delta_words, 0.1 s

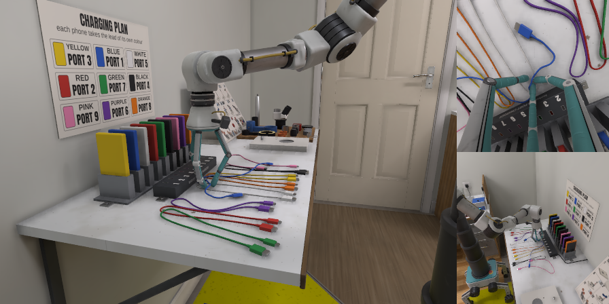R -63 273 733, 0 100 0, -98 0 -21, 10, tips 0 -17 199, 7 4 198, -8 4 199. Base. Camera 286, 0 25 97, 100 2 0

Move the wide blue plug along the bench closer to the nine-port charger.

R away 1 open 10t500497500i506504501m494504500 B500500500
